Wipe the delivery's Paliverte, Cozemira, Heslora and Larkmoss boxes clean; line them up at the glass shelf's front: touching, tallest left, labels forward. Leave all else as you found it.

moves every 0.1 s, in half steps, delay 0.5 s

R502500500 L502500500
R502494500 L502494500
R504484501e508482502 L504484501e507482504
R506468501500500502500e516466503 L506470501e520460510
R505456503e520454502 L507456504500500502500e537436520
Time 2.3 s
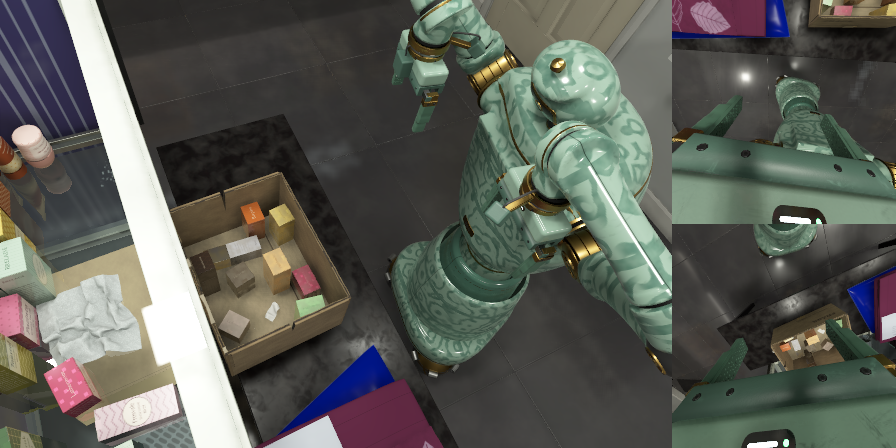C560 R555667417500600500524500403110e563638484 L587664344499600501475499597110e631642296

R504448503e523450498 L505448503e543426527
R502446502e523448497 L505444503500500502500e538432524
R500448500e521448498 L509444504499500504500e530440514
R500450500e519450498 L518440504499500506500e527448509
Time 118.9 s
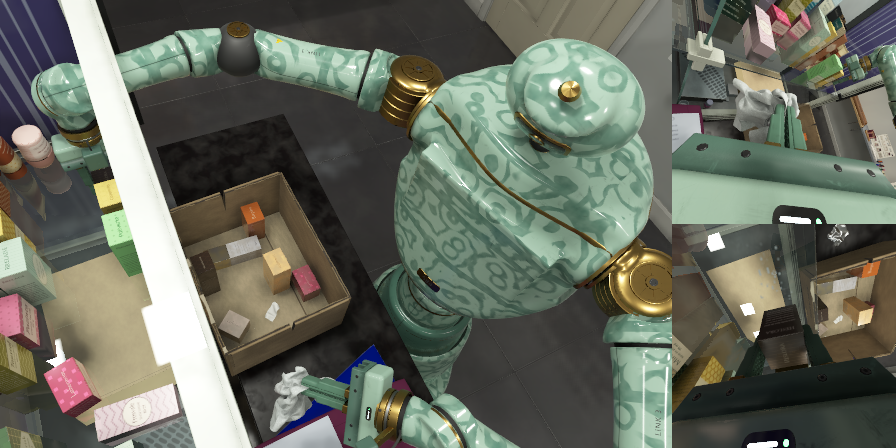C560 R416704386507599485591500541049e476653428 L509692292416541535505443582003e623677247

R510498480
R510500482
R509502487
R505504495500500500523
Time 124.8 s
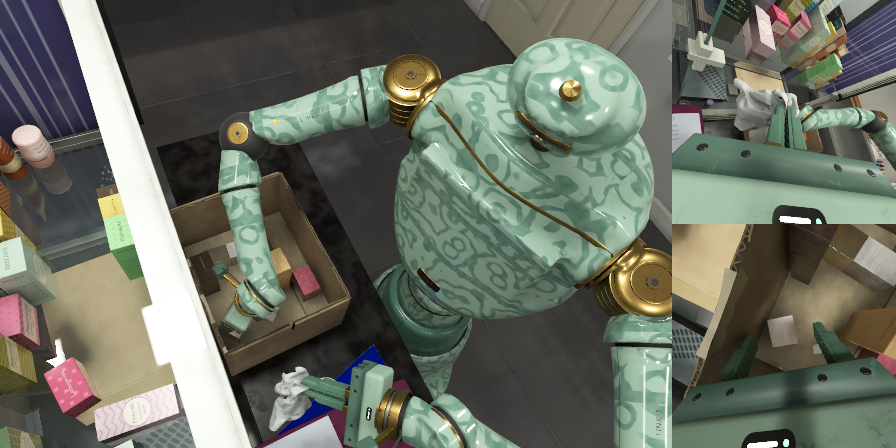C560 R473768346469594515543500590079e479679400 L509692292416541534505443582003e623677247

hold
hold
hold
R500500500500500500460
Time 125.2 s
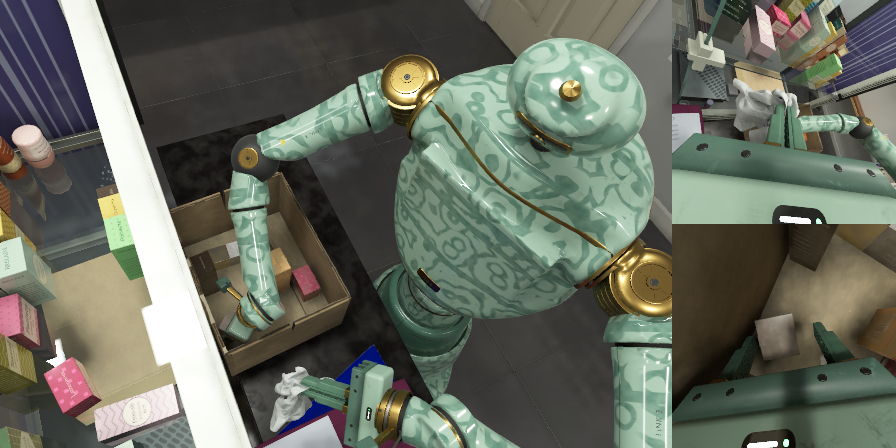C560 R473784347469594515543500590079e484690397 L509691292416541534505443582003e623677247

hold
hold
hold
hold
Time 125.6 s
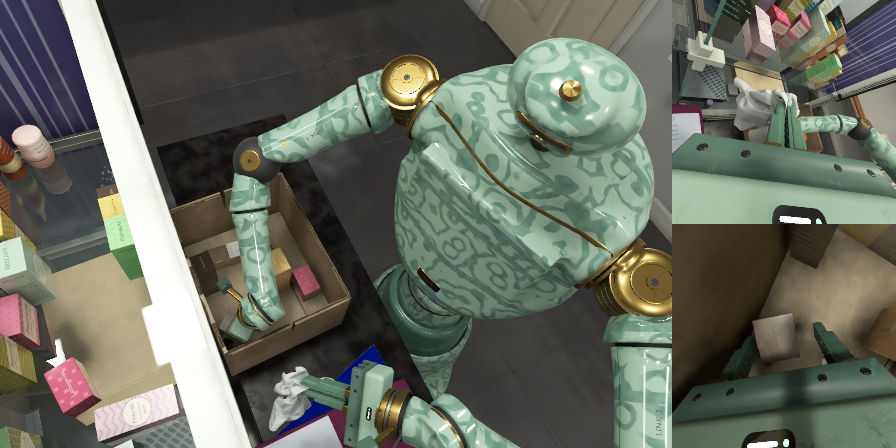C560 R473785347469594514543500590079e485691396 L509691292416541535506443582003e623677247

hold
R502490500
R502476500
R502444500
R500414500e473446515
R498388500e468430518
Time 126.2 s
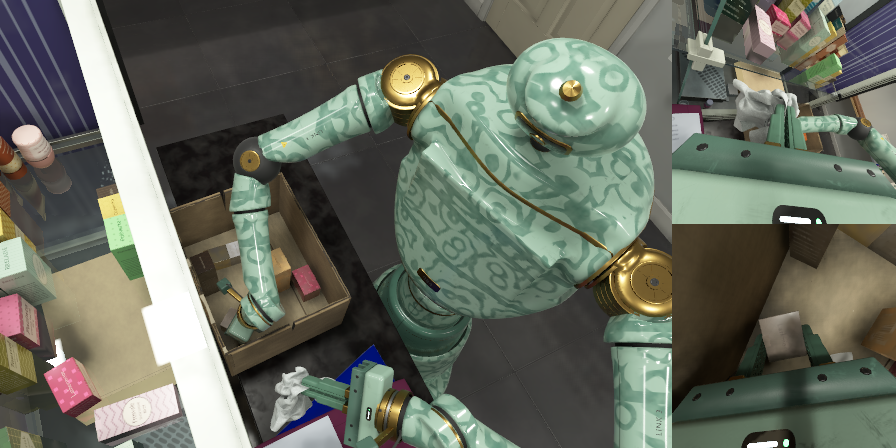C560 R473785346469594514543500590049e485691396 L509691292416541535506443582003e623677247

R498374502e471424521
R500368502
R500366500502500498500
R500370498502496498500
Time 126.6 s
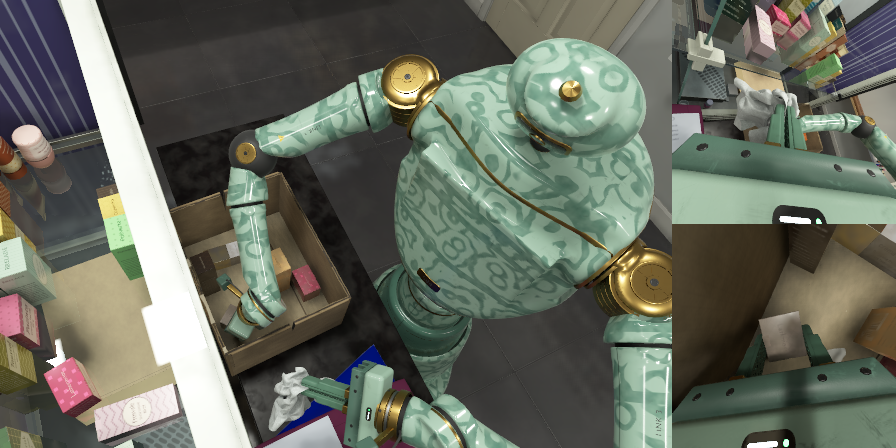C560 R473777346469594514543501590049e483688398 L509692292416541535506443582003e623677247

R504376493500488498500
R512396482497464495500
R522418470493440493500
R530436461489422494500
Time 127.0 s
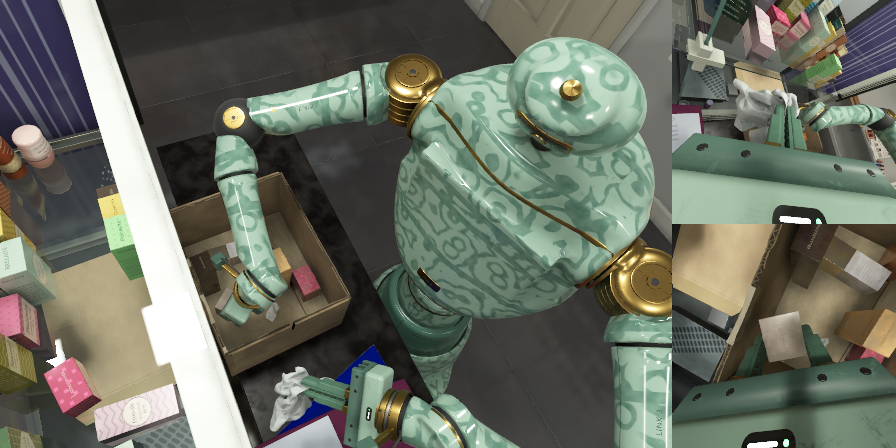C560 R473751346469594513543501591049e477673403 L509691292416541535506443582003e623676247

R534444454486412497500
R536448452483408505500
R536448452482408511500
R536446454480408516500
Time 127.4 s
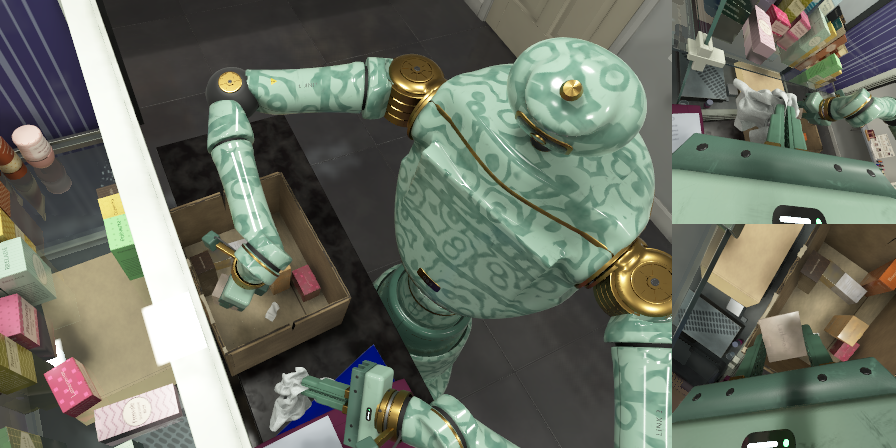C560 R475728344469595506526502597049e475659407 L509691292416541535506443582003e623676247

R536444454479408522500
R536446454478412528500
R538444455477414534500 L500498502
R538442455474418540500 L493488505505502503500
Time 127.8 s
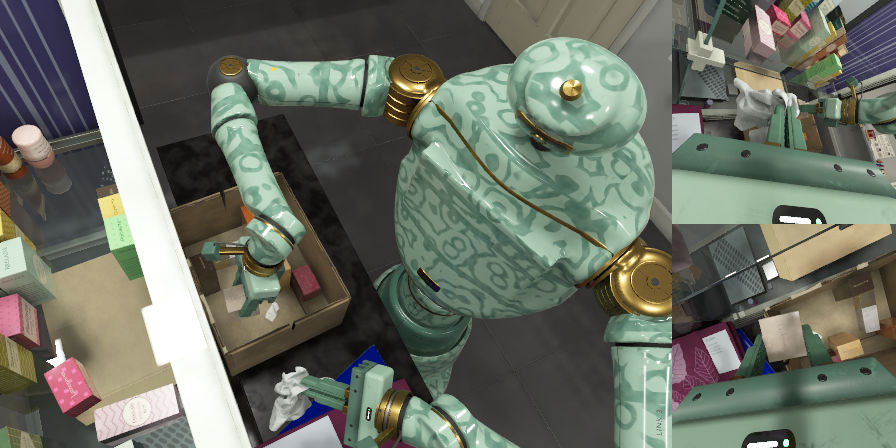C560 R482716334473594478463511592049e475659414 L509692292416541535506443582003e623677247

R538442455471420545500e503504515 L484474509511504506500
R537444457470426549500 L468456516520508512500
R535446460472434549500 L459444520527510516500
R527458469476450538500 L464450517526508513500
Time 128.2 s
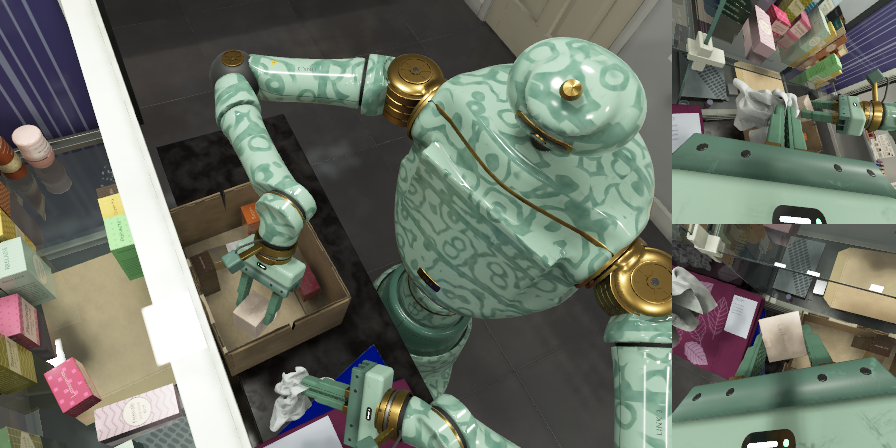C560 R489705325480584450414509549049e475661419 L509691292416541535506443582003e623676247

R518470479482466527500 L477464512518504510500
R510486490 L488480508509502506500
R505494497497494505500
hold
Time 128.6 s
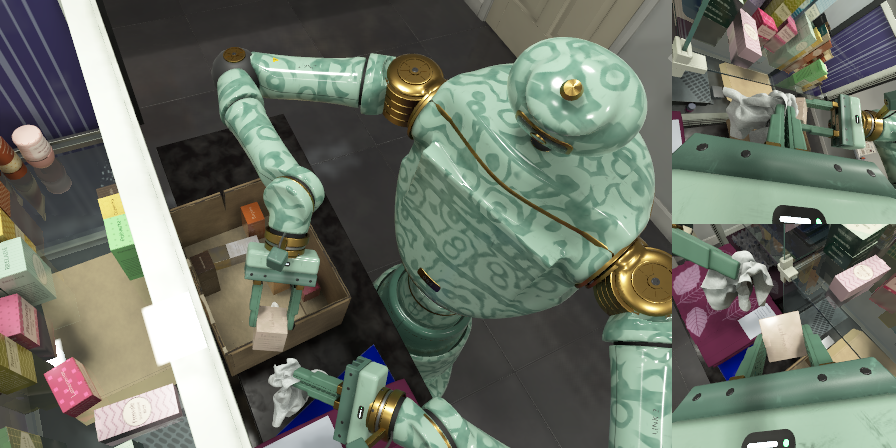C560 R497693316488566426402480498049e475662422 L504685295415532542512435575003e620676247

hold
hold
hold
hold
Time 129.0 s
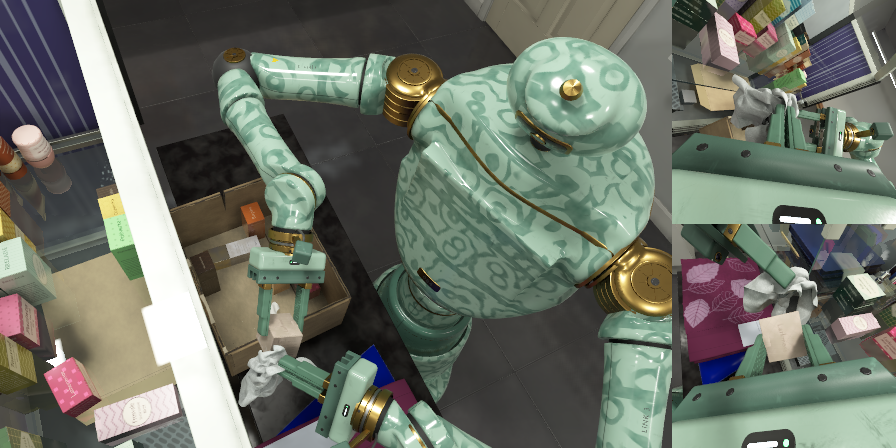C560 R500688312494557418409463481049e476662423 L500679297415522548519428567003e615678249

hold
hold
hold
hold
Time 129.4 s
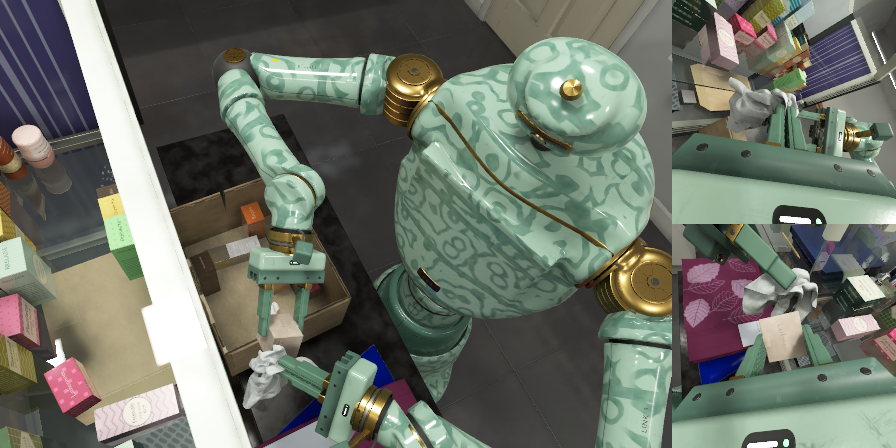C560 R500688312494557418409462480049e476663423 L500679297415522548519428567003e615678249

hold
hold
hold
hold
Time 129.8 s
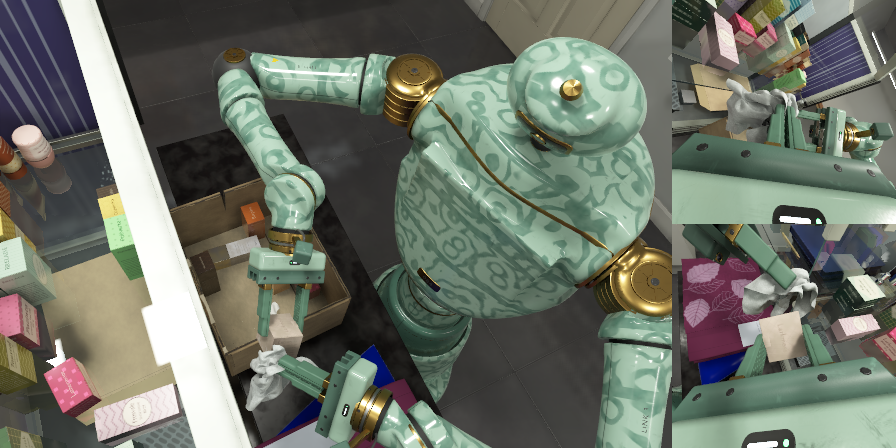C560 R500688312494557418409462480049e476663423 L500679297415522548519428567003e615678249

hold
hold
hold
hold
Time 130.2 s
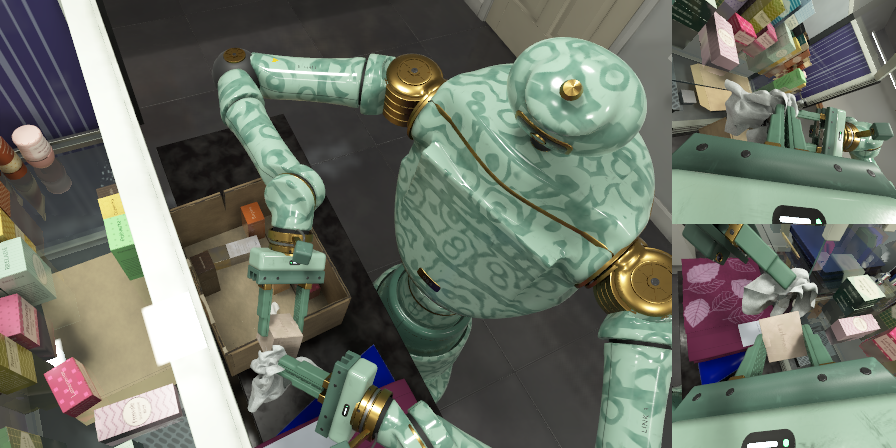C560 R500688312494557418409462480049e476663423 L500679297415522548519428567003e615678249

L491514513
L481530523
R500500502 L479532522
L485522515
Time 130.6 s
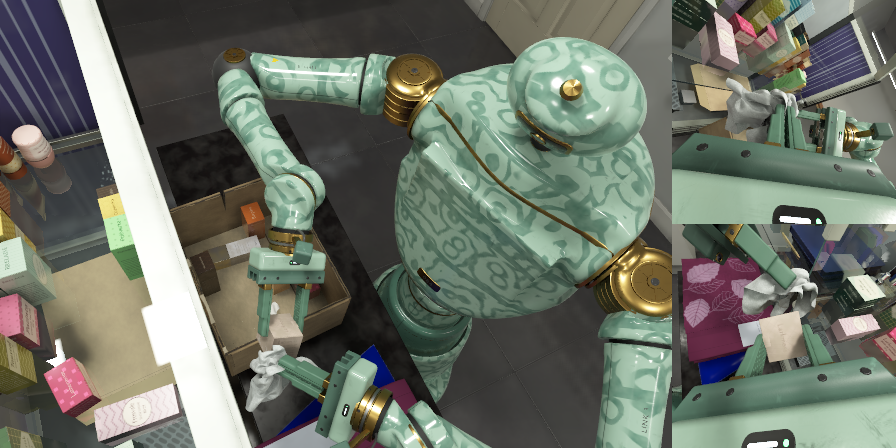C560 R500688312494557418409462480049e476663423 L500679297415522548519428567003e615678249

L494508509
hold
L501500504
hold
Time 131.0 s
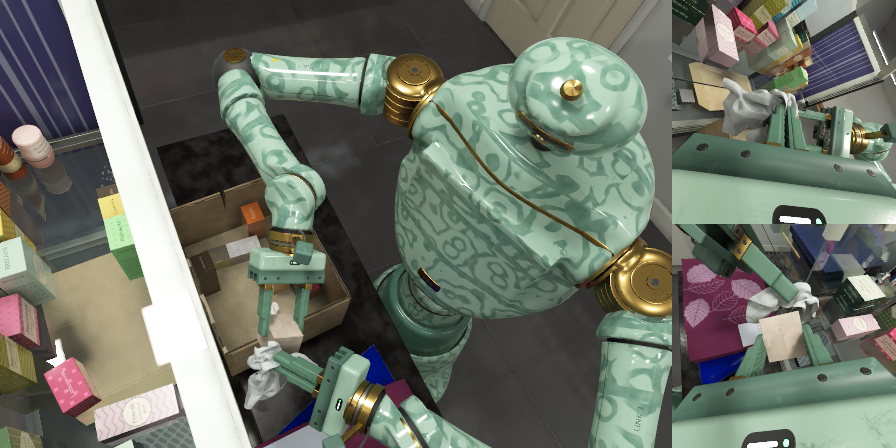C560 R500688312494557418409462480049e476663423 L497683300415522548519428567003e613679250

hold
hold
hold
R502498498498502498500 L516506509
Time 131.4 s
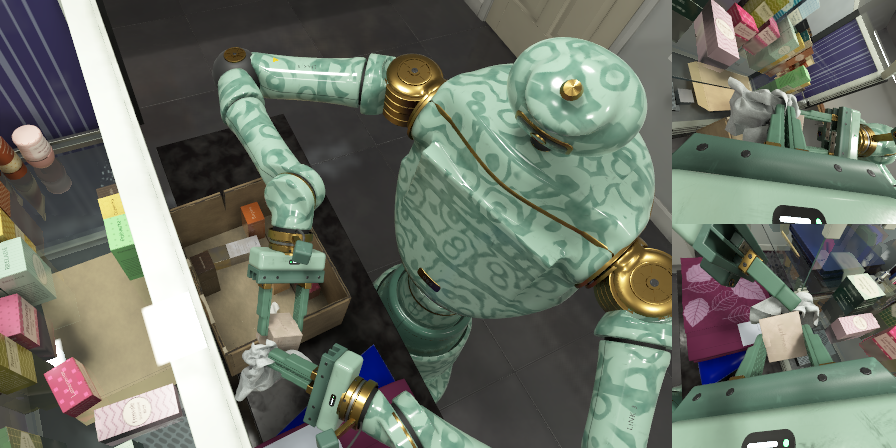C560 R499688312494557418409462481049e476662423 L496685301415522547518428567003e611681251

R502498498499502496500 L534512513
R502496498499502496500 L546514515
R502494498499502496500 L540510514
R500496498497504495500 L511500508
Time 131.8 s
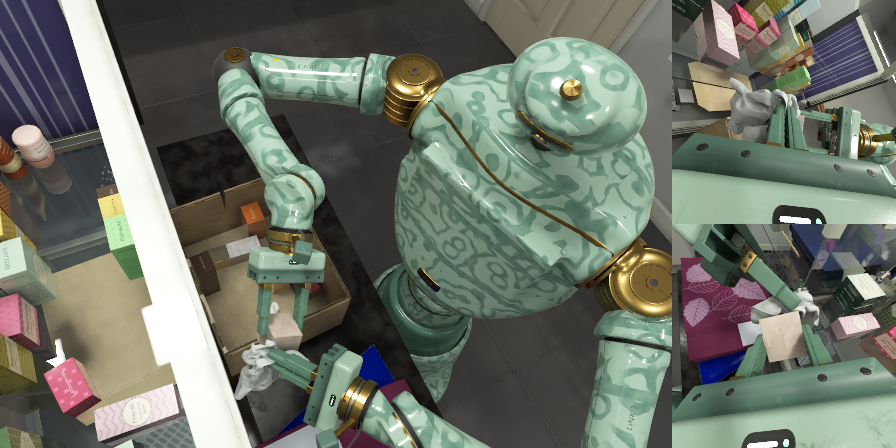C560 R499688312494557418409463481049e476662423 L496685301415522547518428567003e611681251

R500498498497504493500 L475488501
R500498498499504494500 L457482500
R502496498499504494500 L459482500
R505496497497502495500 L491492504
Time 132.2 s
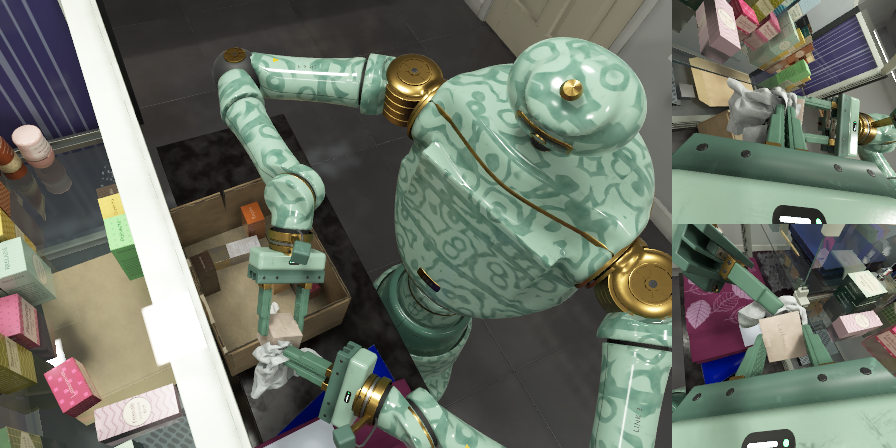C560 R500688312494558419408465482049e476663423 L503687303415522547518428567003e616683250

R505496497497502495500 L525504509
R502496498499502496500 L542510513
R502494498499504496500 L540508512
R500494498499504496500 L509500508
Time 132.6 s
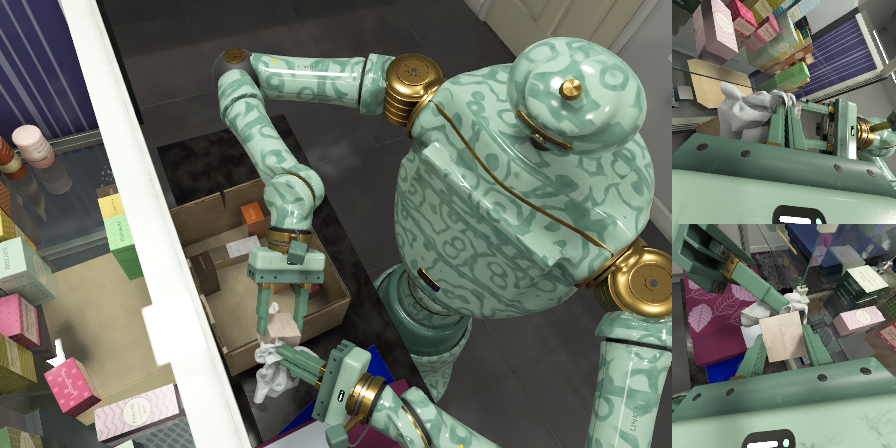C560 R499688312494558419406469485049e476663423 L498684302415522548519428567003e613682250

R500496498497504495500 L475492503
R500496498497504495500 L455486501
R502496498498506491500 L457486500
R505494497497516475500 L478486496496498499500
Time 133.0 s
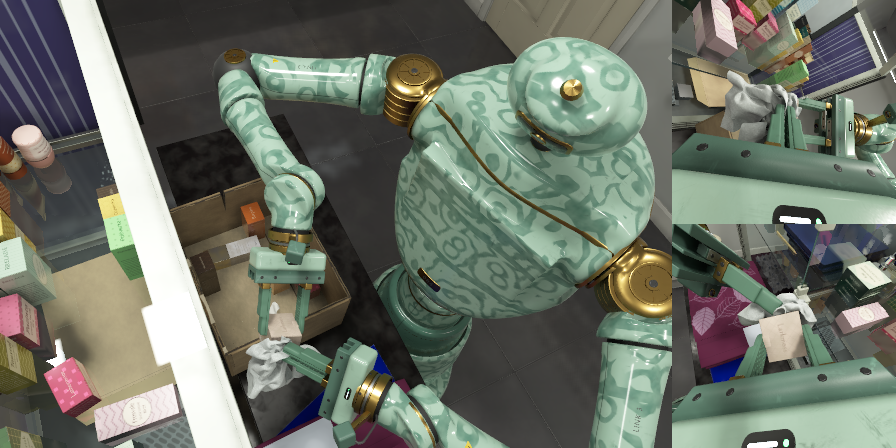C560 R500688312494558419405472487049e476663423 L502685303415522547518428567003e615682250

R505496497495532452500 L502486490492496498500
R502498498496550430500 L515490485485492495500
R500498500495560415500 L518498483481490494500
R500498500494566409500 L513504486479488494500
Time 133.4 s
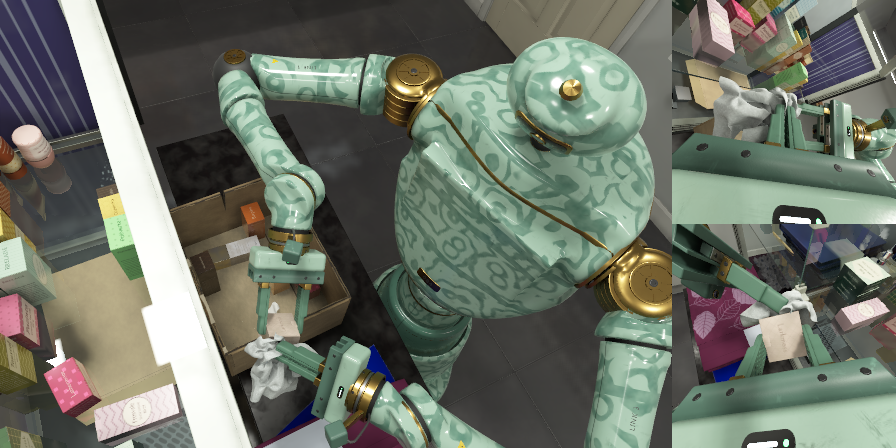C560 R499688312493557418404475490049e476663423 L498683303415522548519428567003e612682250

R502500500495564411500 L508508491479488494500e497488495
R502500500496550430500 L498514502485492495500e487496502
R500498500498536451500 L493520513493496496500
R500498502499520473500 L510518522496498499500
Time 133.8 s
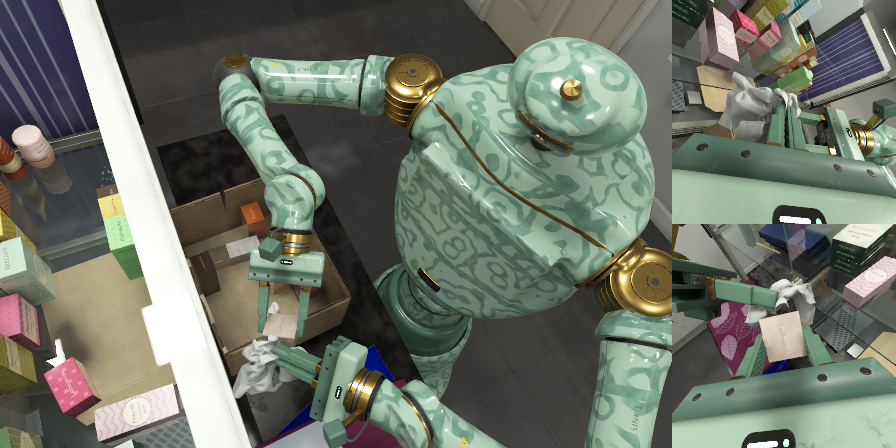C560 R500688312494557418402514517049e476665423 L498681301414528542514433573003e611679250

R502496500498508487500 L533516531498500500500
R504494499497502495500 L545514531
R503494496496502497500 L542510527
R502494498497504495500 L508504510
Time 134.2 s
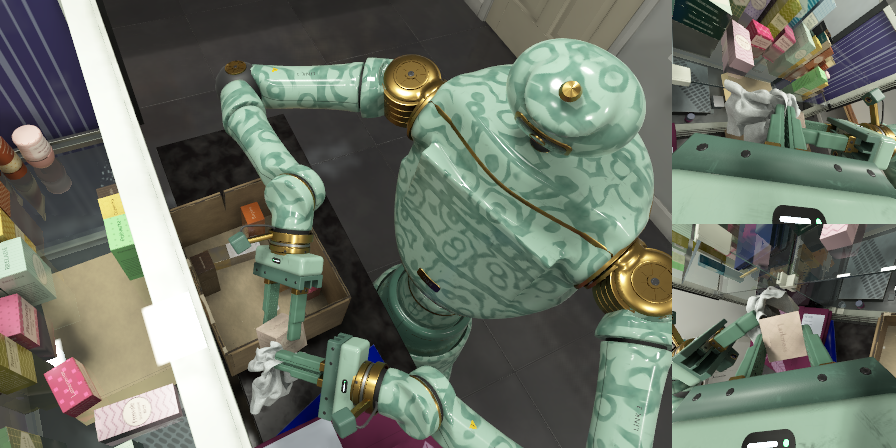C560 R500688312494557418439563548049e476669422 L498684300412535533507442581003e610677249

R502496498497504495500 L471496490
R502496498497502495500 L453494480
R504496499497500495500 L455494479
R506494499497500493500 L488500498
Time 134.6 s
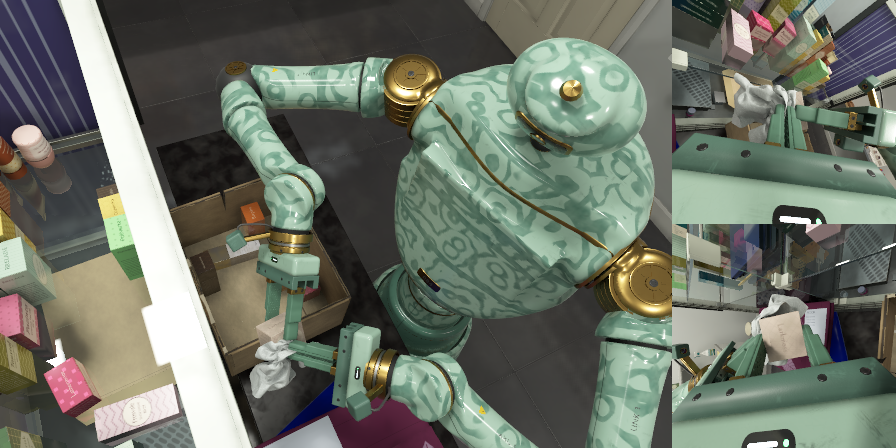C560 R500688312494558419449568553049e476670422 L505686305412536531506443582003e613681250

R507494497497500495500 L523508519
R505494497496502497500 L543510529
R505494497497502495500 L541510529
R502494498497502495500 L508506512
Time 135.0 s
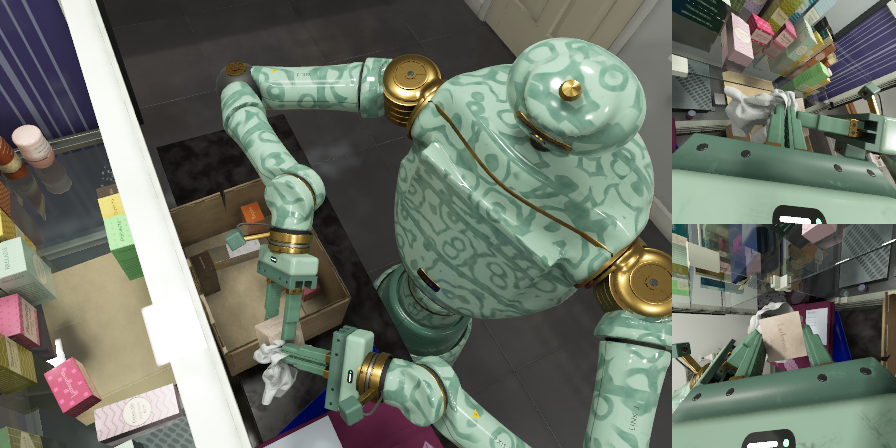C560 R499688312493558419453570554049e477670422 L500685302412536532506443582003e611680250

R500496498497504495500 L473500493
R503496496497502495500 L451496482
R505496497498504491500 L451494478
R506494499495516474500 L476488485
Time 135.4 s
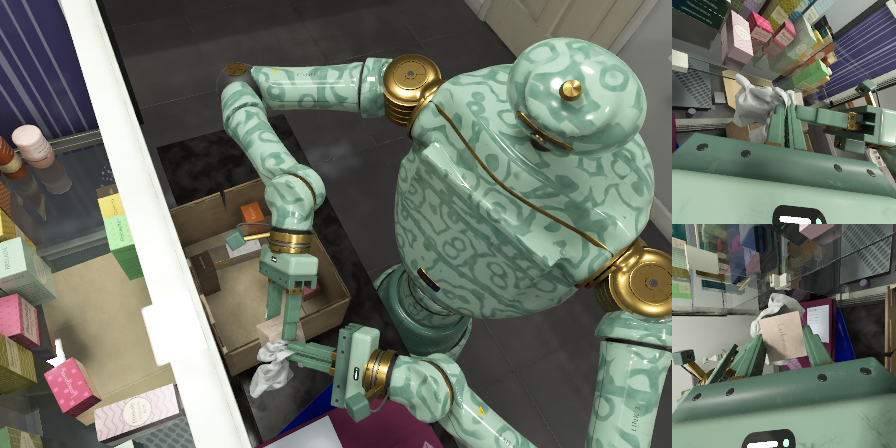C560 R500688312494558419457572554049e477670422 L504686304412536531506443582003e612681250

R506494499495532454500 L502482490498500500500
R502496500495548432500 L517474497496498499500
R502498500495560415500 L520472502495496497500e506474491
R500498500494564409500 L517478507493496496500
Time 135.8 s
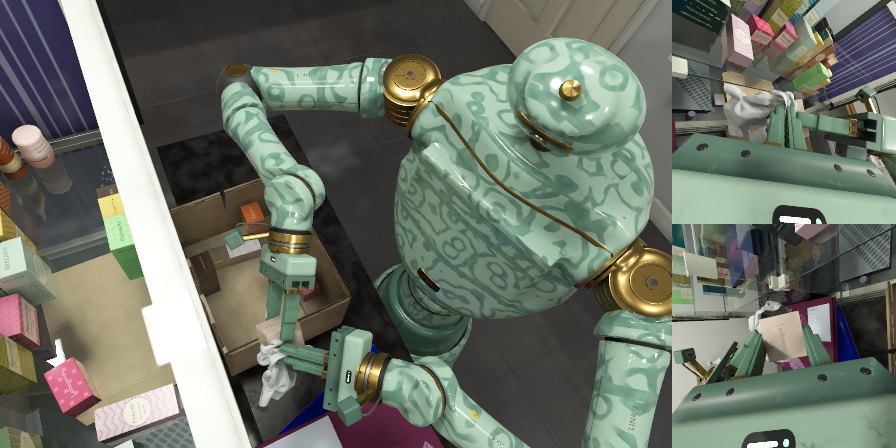C560 R499688312493558419461573556049e477671422 L499685302412536532506443582003e611680250

R502500500495564411500 L510486512492496498500
R502500500496550428500 L501498516
R502498500498536451500 L493508517
R500498500499518475500 L493508513
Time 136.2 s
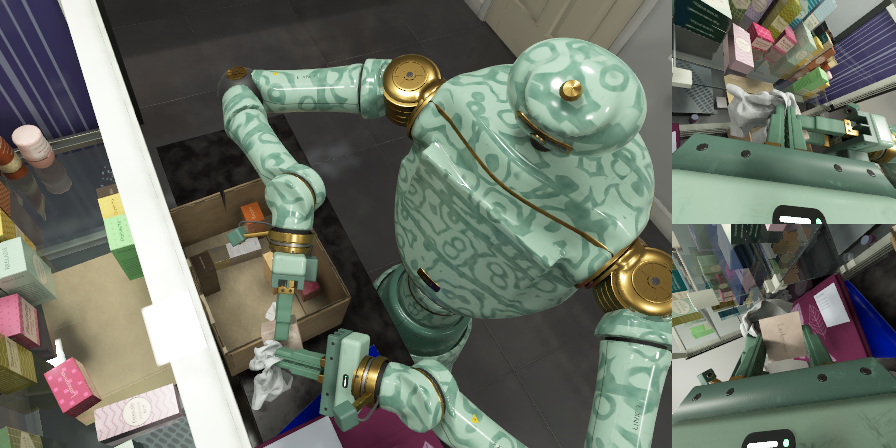C560 R500688312494557418507582557049e477672422 L499681300412537530505444583003e609677250

hold
R498494498496502499500
L503506507500502498500
hold
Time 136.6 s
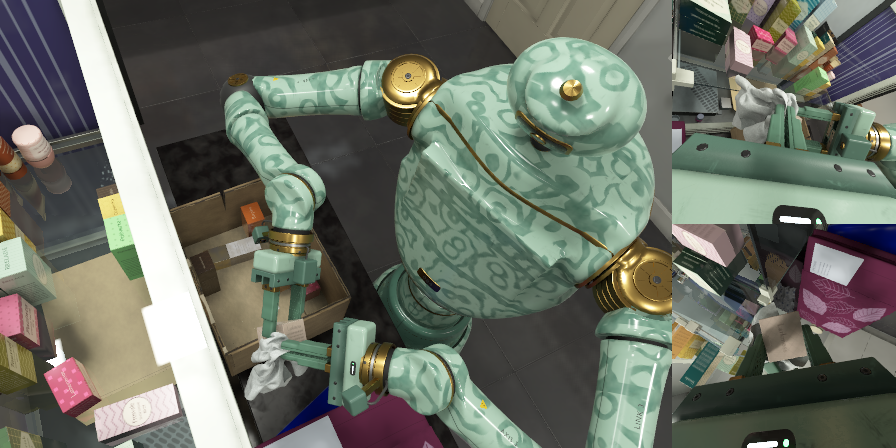C560 R500688312495558418570561538049e478676421 L501679303412539527503448585003e608674249

hold
R498492498
hold
L507506507
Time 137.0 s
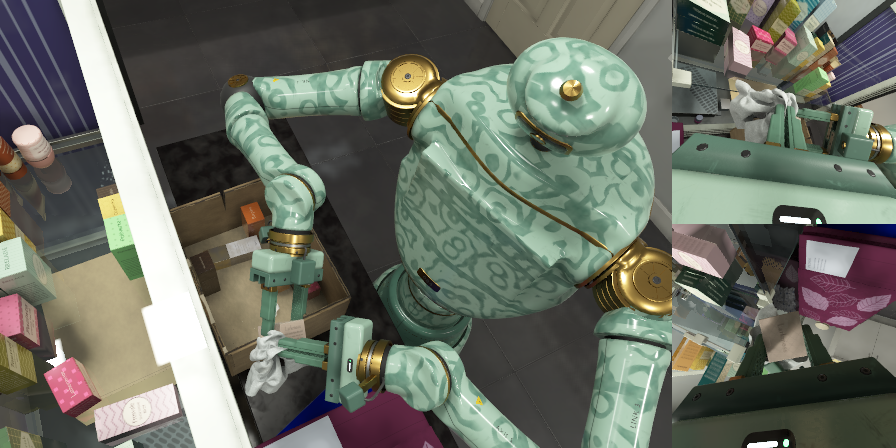C560 R500688312495558419576555534049e478677421 L500679303412539526502448585003e607675250

R498492498496502499500 L517516516
R496492497496504497500 L530526522
R493490496495508497500 L541534531
R486484491493510496500 L536530532
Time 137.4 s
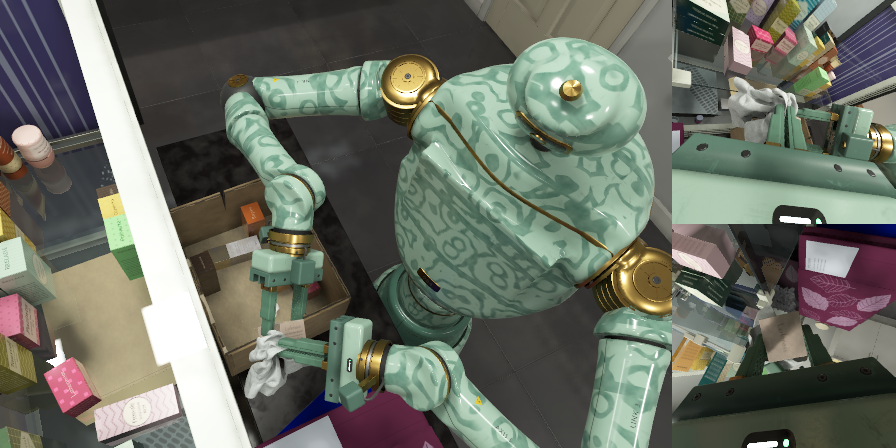C560 R500689312495558419576555535049e478677421 L500679303412539526503448585003e607675250

R480480488491514496500 L513516525
R476478485489516496500 L490502520
R480480486489516496500 L474494515
R488484487491514496500 L476494516
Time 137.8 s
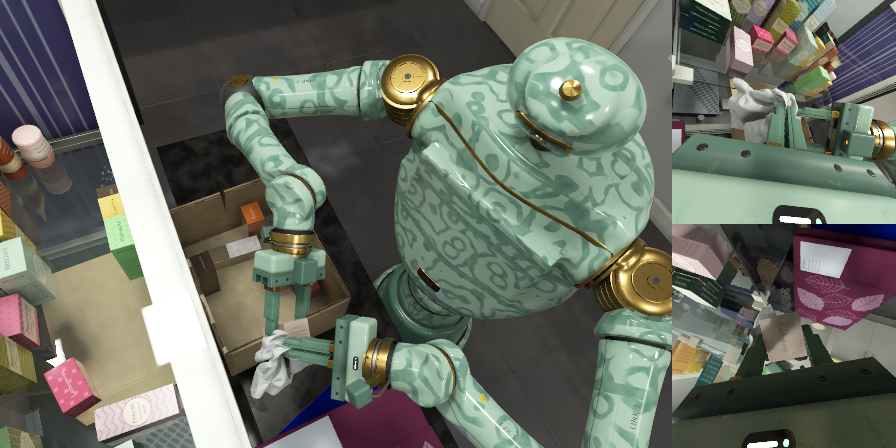C560 R502690313498560420576553537049e478677421 L502681304410537524502449586003e609677250

R494488489493510496500 L502506521
R498492491495506497500 L529520528
R496492491496506497500 L544528535
R486488489495510497500 L540528537
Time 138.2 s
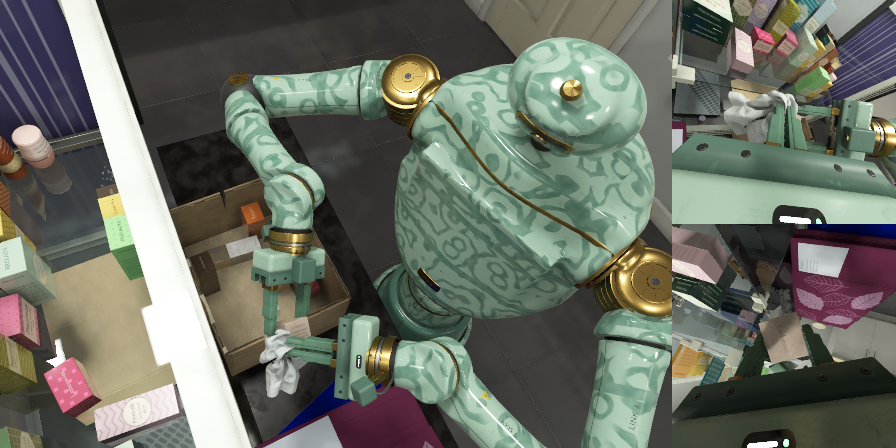C560 R501689313497560420579550535050e478676422 L502680304410537524502450586003e609678250

R476484487491514496500 L514514531
R475480485489516496500 L489502526
R477482483491516496500 L473494523
R487486483492518490500 L474490517
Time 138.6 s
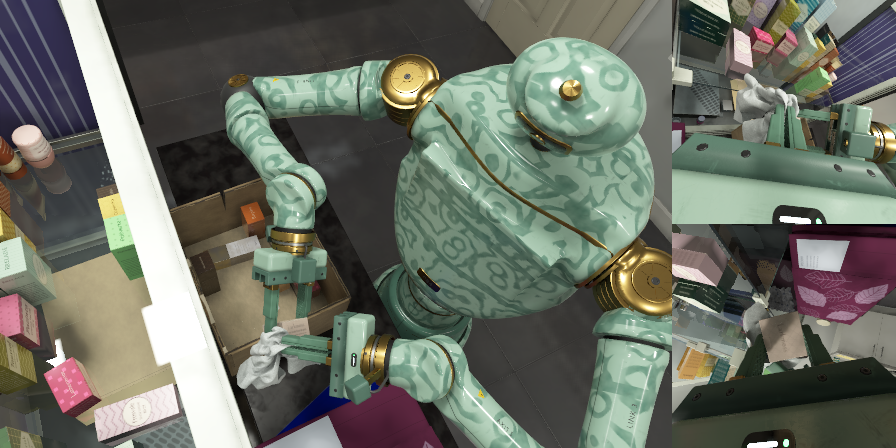C560 R502689313498560420582547533049e478677422 L502680305410538523501450587003e607677251

R493490486491530472500 L494488507
R498492491492542449500 L511488496507506497500
R499496496494556427500 L516492483508506500500
R500500498495564413500 L512498480508506500500
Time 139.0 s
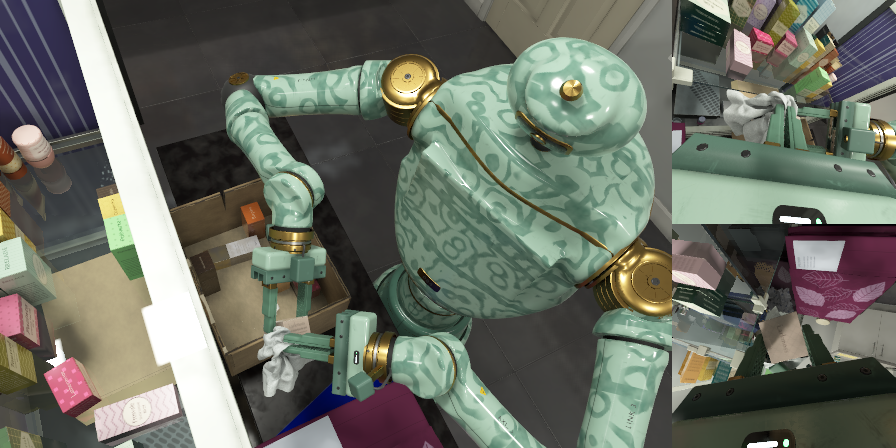C560 R501689314498560420584545531050e478677422 L501680305410537523501450587004e607678251

R502500500494566409500 L506504481508504502500
R502498502495562413500 L500510490506502501500
R502498502495548432500 L491520504504502501500e498508502
R500498500497532454500 L491528514
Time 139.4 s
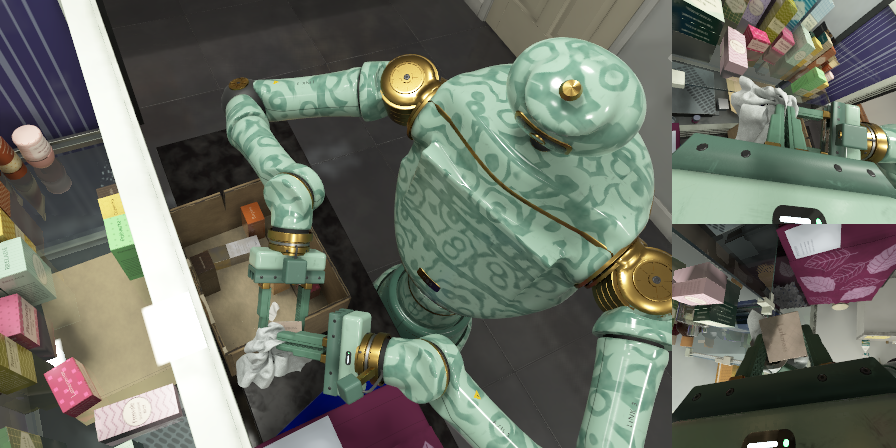C560 R500688312495557418597521508049e478678421 L500677305412538527503447585003e605675251

R500500500499516475500 L505536513
R504496499498506489500 L525542509
R507494497497502495500 L533544507
R506494499496502497500 L525534507
